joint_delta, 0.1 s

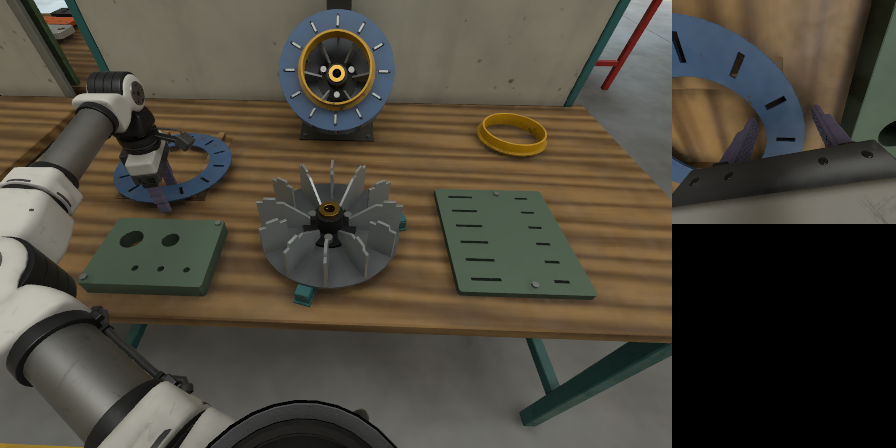R joints -50 93 86 65 89 95 79, 855 192 22, 0 0 -100, -100 7 -1, 73. Torso joints 550. Base. Camera 247 -20 501, 66 -18 -73, -26 -97 0

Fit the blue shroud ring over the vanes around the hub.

R500500500500500500500461
